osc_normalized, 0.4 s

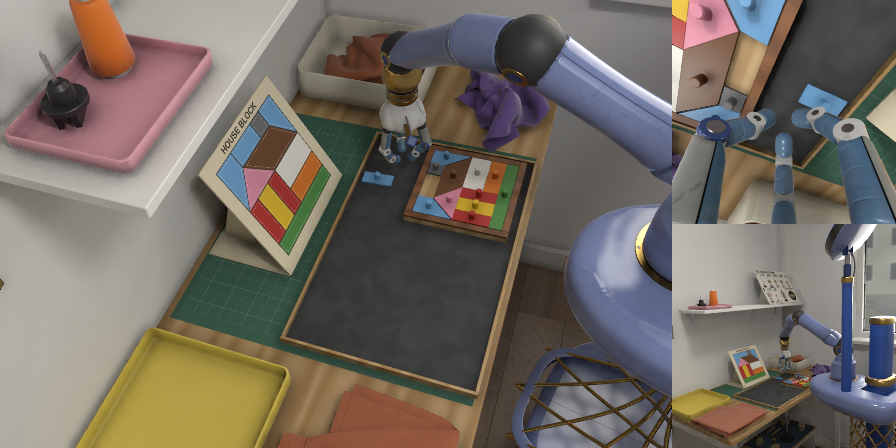R 613 -72 82, -1 0 -100, 99 14 -1, 19, tips 0 -18 146, 15 9 147, -15 9 146. Base. Camera 134 822 1092, 38 -51 -77, -85 -52 -8

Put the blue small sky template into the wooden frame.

[0.159, 0.112, -0.004, 0.010, 0.005, -0.368, 0.73, 0.000, 0.000, 0.000, 0.000, 0.000, 0.000, 0.000, 0.000, 0.000, 0.000, 0.000, 0.000]
